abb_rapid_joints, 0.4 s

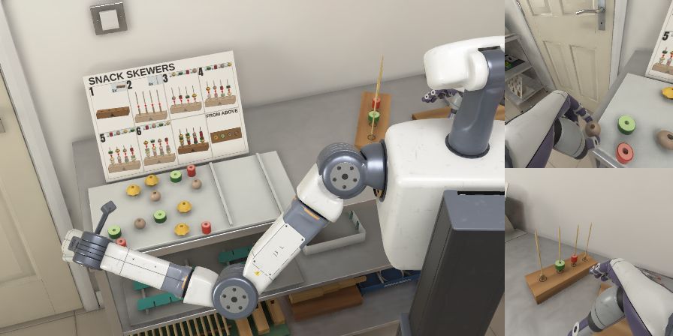R joints 74 56 -84 115 -117 36 -124, 536 -93 152, -3 48 -88, 94 32 14, 96, tips 15 -12 123, 21 106 124, 4 106 125, -13 107 122, -28 104 102. L joints -30 35 85 72 66 -68 -1, 141 803 40, 47 -19 -86, -37 -93 0, 11, tips 15 -28 124, 15 -65 125, 6 -44 66, -10 -41 59, -22 -40 54. Torso joints 729. Base. Camera -840 372 1261, 72 3 -69, 2 -100 -1
T_ROB_R: MoveAbsJ [73.9,56.1,-84.4,115.3,-117.4,36.4,-123.8], vmax, fine, tool0;
T_ROB_R: g_MoveTo 96.0;
T_ROB_R: Set_thumb [15.0,-12.0,123.1];
T_ROB_R: Set_index [21.1,105.7,124.2];
T_ROB_R: Set_middle [4.0,106.2,125.3];
T_ROB_R: Set_ring [-12.5,106.7,121.6];
T_ROB_R: Set_little [-28.1,104.4,102.2];
T_ROB_L: MoveAbsJ [-30.3,35.2,84.8,72.4,65.8,-68.1,-1.0], vmax, fine, tool0;
T_ROB_L: g_MoveTo 11.4;
T_ROB_L: Set_thumb [15.3,-27.9,124.4];
T_ROB_L: Set_index [15.4,-64.8,125.3];
T_ROB_L: Set_middle [6.2,-43.7,66.4];
T_ROB_L: Set_ring [-9.9,-40.8,59.3];
T_ROB_L: Set_little [-21.5,-40.2,54.0];
Set_torso [728.8];
Set_base [0.0,0.0,0.0];

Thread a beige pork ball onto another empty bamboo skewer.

T_ROB_R: MoveAbsJ [73.8,56.1,-84.4,115.2,-117.4,36.3,-123.9], vmax, fine, tool0;
T_ROB_L: MoveAbsJ [-28.5,35.6,87.5,75.0,62.8,-72.4,0.4], vmax, fine, tool0;
T_ROB_L: g_MoveTo 0.0;
T_ROB_L: Set_thumb [15.3,-33.7,123.3];
T_ROB_L: Set_index [16.1,-59.1,124.0];
T_ROB_L: Set_middle [6.1,-43.7,66.3];
T_ROB_L: Set_ring [-9.9,-40.9,58.9];
T_ROB_L: Set_little [-21.1,-40.3,54.0];
Set_torso [730.1];
Set_base [-0.1,-0.2,0.0];
